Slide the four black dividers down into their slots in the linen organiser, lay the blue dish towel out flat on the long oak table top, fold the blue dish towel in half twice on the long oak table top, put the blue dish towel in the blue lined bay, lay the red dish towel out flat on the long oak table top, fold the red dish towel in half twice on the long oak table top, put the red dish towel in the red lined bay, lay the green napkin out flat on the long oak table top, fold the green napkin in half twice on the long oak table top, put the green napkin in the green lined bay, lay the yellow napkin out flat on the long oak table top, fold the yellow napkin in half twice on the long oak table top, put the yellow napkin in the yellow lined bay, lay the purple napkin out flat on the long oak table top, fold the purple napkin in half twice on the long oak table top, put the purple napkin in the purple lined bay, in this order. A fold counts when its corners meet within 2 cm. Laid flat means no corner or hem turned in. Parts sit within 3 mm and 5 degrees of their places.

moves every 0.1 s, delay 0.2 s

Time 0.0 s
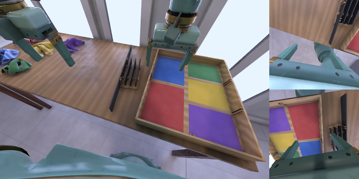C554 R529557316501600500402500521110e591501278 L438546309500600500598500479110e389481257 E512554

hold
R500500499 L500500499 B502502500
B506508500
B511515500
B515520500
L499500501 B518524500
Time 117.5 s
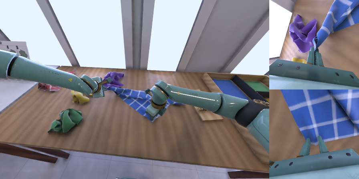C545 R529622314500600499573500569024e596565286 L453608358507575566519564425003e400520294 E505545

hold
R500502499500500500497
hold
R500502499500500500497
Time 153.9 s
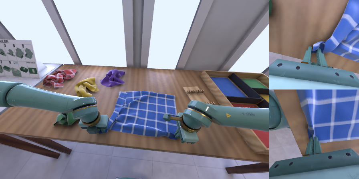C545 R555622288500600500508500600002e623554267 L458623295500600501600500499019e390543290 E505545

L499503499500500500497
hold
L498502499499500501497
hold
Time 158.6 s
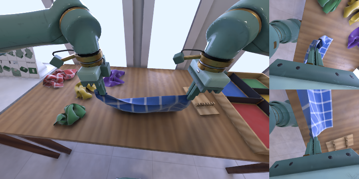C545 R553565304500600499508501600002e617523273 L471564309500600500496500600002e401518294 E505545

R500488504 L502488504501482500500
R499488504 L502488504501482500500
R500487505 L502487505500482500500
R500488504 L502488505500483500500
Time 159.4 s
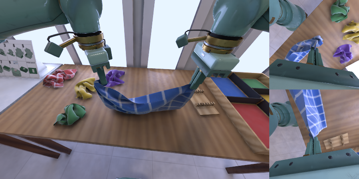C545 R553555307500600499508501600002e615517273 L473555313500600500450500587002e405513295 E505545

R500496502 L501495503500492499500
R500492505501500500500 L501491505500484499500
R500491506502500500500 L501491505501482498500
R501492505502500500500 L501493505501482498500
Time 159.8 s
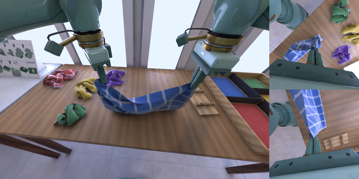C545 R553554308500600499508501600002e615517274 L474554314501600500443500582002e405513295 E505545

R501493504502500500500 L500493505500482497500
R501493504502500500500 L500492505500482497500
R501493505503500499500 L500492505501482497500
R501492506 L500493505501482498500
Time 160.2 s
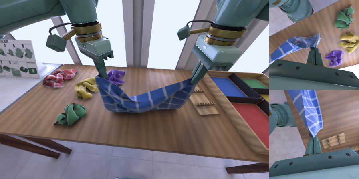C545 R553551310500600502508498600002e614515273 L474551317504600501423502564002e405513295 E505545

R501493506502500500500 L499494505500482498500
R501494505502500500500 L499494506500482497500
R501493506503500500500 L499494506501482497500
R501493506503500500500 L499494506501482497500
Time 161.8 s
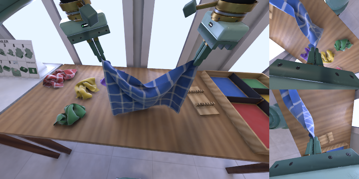C545 R556540322501599516508484598002e611508273 L473540328512598515410517460002e404514295 E505545

R501493506503500499500 L499494506500482497500
R502493506503500499500 L499493506500483497500
R502493507503500500500 L498493506501483498500
R502494506 L498493506501482498500
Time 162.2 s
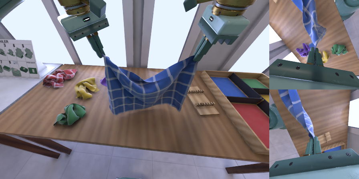C545 R556537325502598519508481598002e610507273 L472537331512598518425521437002e404514295 E505545

R502494505502500500500 L498494506500482497500
R501494505503500500500 L498494506500482497500
R501494506503500500500 L498494507501482497500
R502494506503500500500 L497494507501482497500
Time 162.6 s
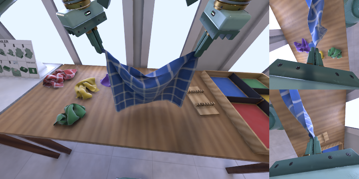C545 R557535328502597522508478597002e609506273 L471534334511597522445524420002e405513295 E505545

R502494509503500499500 L495495509502482498500
R503494511504500499500 L494494512504482498500
R503495513505500500500 L493494515505483498500
R503496513506500500500 L492495515505485499500
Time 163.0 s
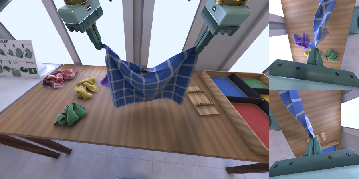C545 R557532331503596526508473596002e608505273 L469532338508596527470528409002e406512295 E505545

R502498510505500499500 L494497512504489500500
R501499506 L496498507503493500500
R500499502501500500500 L498498503
R500499500 L499499500501499500500
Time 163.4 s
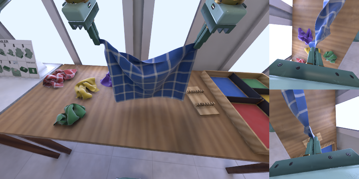C545 R559531336503594533508467594002e608505273 L466530344503594534489534407002e407511295 E505545

hold
hold
hold
hold
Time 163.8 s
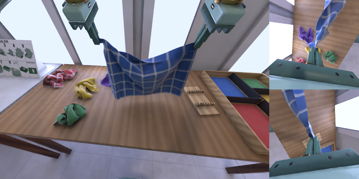C545 R559531337503594533508467594002e608505274 L466530345502594535491535407002e407511295 E505545

hold
R500499498
hold
R500499499
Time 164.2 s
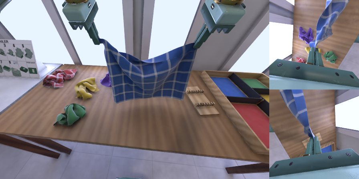C545 R559531337503594533508467594002e608505274 L466530345502594535491535407002e407511295 E505545

hold
hold
hold
hold
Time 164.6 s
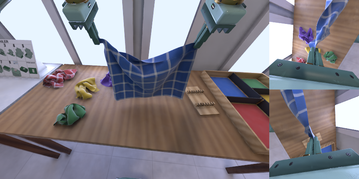C545 R559531337503594533508467594002e608505273 L466530345502594535491535407002e407511295 E505545

hold
hold
hold
hold
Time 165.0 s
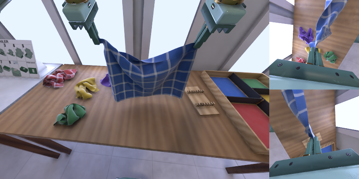C545 R559531337503594533508467594002e608505273 L466530345502594535491535407002e407511295 E505545

hold
hold
hold
hold
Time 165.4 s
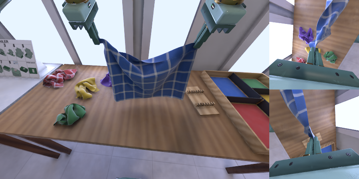C545 R559531337503594533508467594002e608505273 L466530345502594535491535407002e407511295 E505545

hold
hold
hold
hold
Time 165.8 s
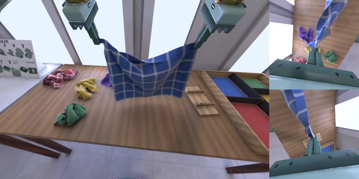C545 R559531337503594533508467594002e608505273 L466530345502594535491535407002e407511295 E505545

hold
hold
hold
hold
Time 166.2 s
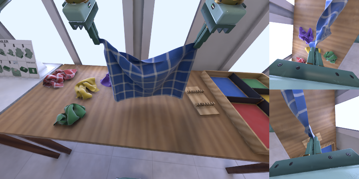C545 R559531337503594533508467594002e608505273 L466530345502594535491535407002e407511295 E505545

hold
hold
hold
hold
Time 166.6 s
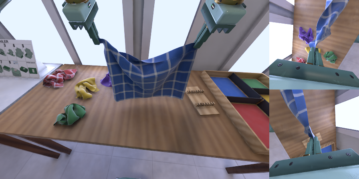C545 R559531337503594533508467594002e608505273 L466530345502594535491535407002e407511295 E505545

hold
hold
L498499500
R501499499 L495499500
R502499499 L492500500
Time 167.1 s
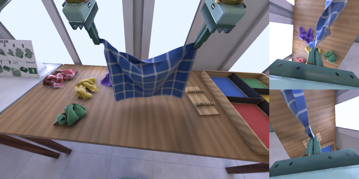C545 R559531337503594533508467594002e608505273 L466530345502594535491535407002e407511295 E505545

R503499499 L489500500
R503500499 L487500500
R503500500 L488499500
R502499500 L491499500
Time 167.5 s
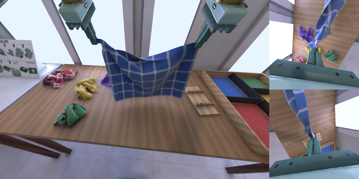C545 R560531337503594533508467594002e608505273 L463530345502594535491535407002e405512294 E505545

R502499499 L494499500
R501499499
hold
hold
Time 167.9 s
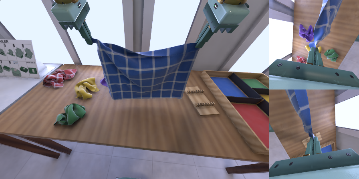C545 R561531337503594533508467594002e609505273 L459530345502594535491535407002e402512293 E505545

hold
hold
hold
hold
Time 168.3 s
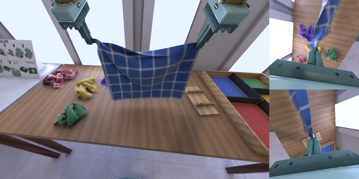C545 R561531337503594533508467594002e609505273 L458530345502594535491535407002e402512293 E505545

hold
hold
hold
hold
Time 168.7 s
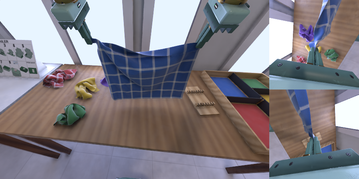C545 R561531337503594533508467594002e609505273 L458530345502594535491535407002e402512293 E505545

hold
hold
hold
hold
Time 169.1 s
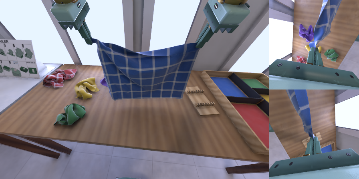C545 R561531337503594533508467594002e609505273 L459530345502594535491535407002e402512293 E505545

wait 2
R502499499 L498499499
R504499499 L495500499
R506499499 L493500499
R507499499 L492500500
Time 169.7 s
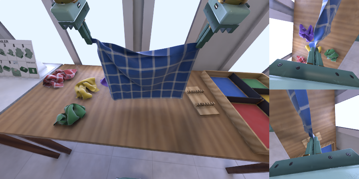C545 R561531337503594533508467594002e609505272 L458530345502594535491535407002e402512292 E505545

R506499499 L493499500
R504500499 L495499499
R502500499
hold
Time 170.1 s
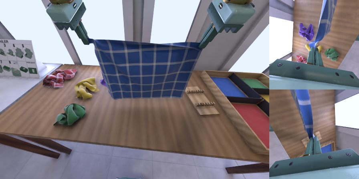C545 R564531337503594533508467594002e611505271 L455531346502594535491535407002e400513291 E505545

hold
hold
hold
hold
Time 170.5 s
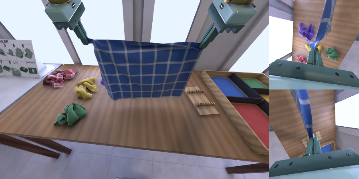C545 R564531337503594533508467594002e611506271 L455530345502594535491535407002e399513291 E505545

B499499500
B494493500
B487485500
B481479500
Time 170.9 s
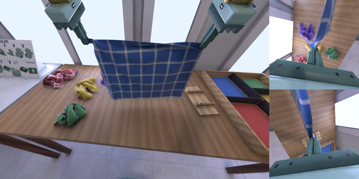C545 R564531337503594533508467594002e611506271 L455531345503594535491535407002e399513291 E505545

B481479500
B487485501
hold
hold
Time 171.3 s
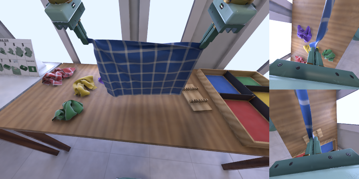C545 R564531337503594534508466594002e610506272 L455530345502594535491535407002e399513292 E505545

hold
hold
hold
hold
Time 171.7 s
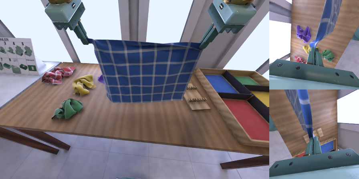C545 R564531337503594533508467594002e611506271 L455531345503594535491535407002e400513291 E505545

hold
hold
hold
hold
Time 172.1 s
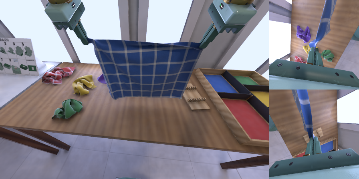C545 R564531337503594533508467594002e611506271 L455531345503594535491535407002e399513291 E505545

hold
hold
R501500503501500500500 L500499503501500500500
R501501509503500500500 L501500508503500500500
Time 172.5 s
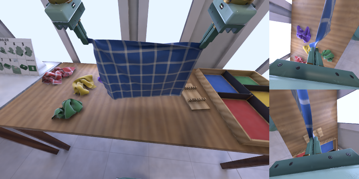C545 R564531337503594533508467594002e611506271 L455530345502594535491535407002e399513291 E505545

R502502517505500499500 L502501517505500499500
R503502524506500499500 L502501524507500499500
R504503529507500499500 L502502527508500499500
R505504531508501499500 L503502528508499499500
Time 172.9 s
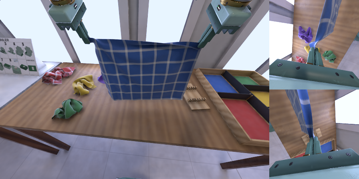C545 R564532341503593537507463593002e610507272 L455531349503592539491539408002e400514292 E505545

R505503531509501499500 L503501529509499499500
R504503530509500499500 L503501529509500499500
R505503530509500499500 L502501529509500500500
R506504530509500499500 L503500529509500500500
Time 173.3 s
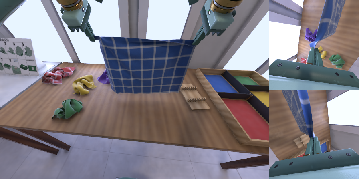C545 R566534354504589546507454589002e608510276 L457532361504587549492549413002e403517295 E505545

R505503529509500499500 L503500528509500499500
R505502526508501499500 L502501526508499499500
R504501520506501499500 L501501520507499499500
R503500513504500500500 L501499512505500499500
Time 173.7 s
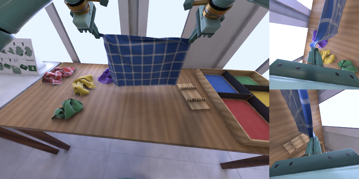C545 R568535367505583556507444582002e605513280 L458532374505581559493559419002e407520298 E505545

L500498505503500500500
R502499501
R502499500501501499500 L499499500
hold
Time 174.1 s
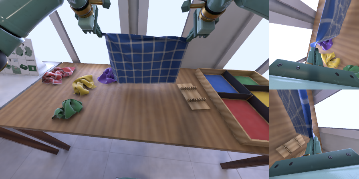C545 R568536373505580560507439579002e604515282 L459533380506577564493564423002e409522300 E505545

R501499499
hold
hold
R501503497 L499503496
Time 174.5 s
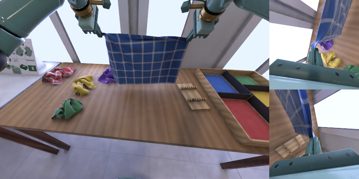C545 R569536373505579561507439579002e604515282 L459533380505577564493564424002e409522300 E505545

R500507494499500500500 L498507493499500500500
R500514489498500500500 L498513488498500500500
R499520484497501500500 L498519484497500500500
R499524482496501500500 L498524481497500500500
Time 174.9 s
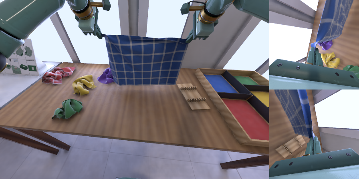C545 R568538372505580560506439579002e605516281 L459534379506577564493564423002e407523299 E505545

R499524482495500500500 L497525480497500501500
R499524481495500500500 L497526480496499501500
R500524481495500500500 L497525479496499500500
R500524480495500501500 L498524479496500500500
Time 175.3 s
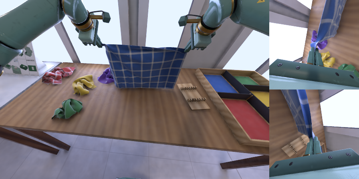C545 R568548365505583556507444582002e609520279 L458544371505579561493561421002e402528297 E505545

R499524479495500501500 L498524478496500500500
R499525479494501500500 L498524478495500501500
R499525478494501500500 L498525478495500501500
R499524479494500500500 L498525478496500500500
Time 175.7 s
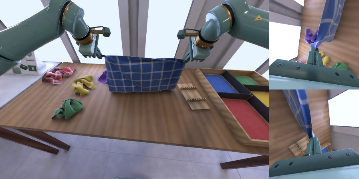C545 R567558357504586550507450586002e614524277 L457555363505583556493556418002e397533295 E505545

R500524479494500500500 L497525478496500500500
R500523479494500500500 L496524478495500501500
R500524478494500500500 L496523478495500501500
R500524478494501500500 L497523477495500500500
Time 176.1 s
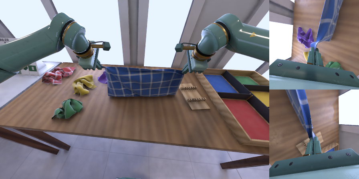C545 R566569348504590543507457590002e617527275 L456566353504586551493551414002e393538292 E505545

R500524479494501501500 L498523477496500500500
R499524480494500500500 L498523478496500501500
R499524480494500500500 L498524479495500501500
R499524479494501500500 L498525480495500500500
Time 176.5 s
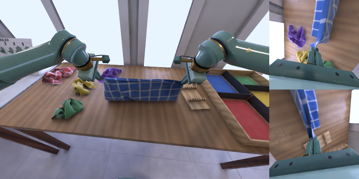C545 R566579339503594535508465593002e620531273 L455576344504589545492546411002e389542289 E505545

R499524479494500500500 L498525479496500500500
R499523480494500500500 L498525478496500501500
R500523481494500500500 L497525479495499501500
R499524481494500500500 L497526479495499500500
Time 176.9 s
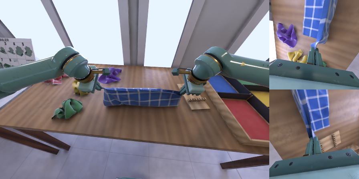C545 R565590330503596527508472596002e621536271 L455587335504592540492540409002e386546286 E505545

R499525482494500501500 L498526479496500500500
R499524482494500501500 L498525478496500501500
R500524481494501500500 L497524478496500501500
R499525479494501500500 L497524478495500500500
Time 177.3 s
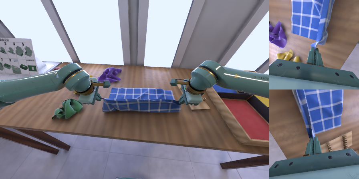C545 R564600323502598519508481598002e622540270 L454598327503594534492534406002e385551283 E505545

R498524478494500500500 L497524478495500500500
R499523479494500500500 L497524478496500500500
R500522479494500500500 L497523478496500501500e496506493
R500521480494500500500 L498522478496500501500e497505495
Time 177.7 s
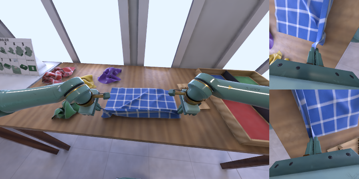C545 R563611314501599511509489599002e623545269 L453608317503596528492528404002e383556280 E505545

R499519481494500500500 L498521480496500500500
R500515485496500500500 L498516485
R500509490497500500500 L499510490498500500500
L499505494
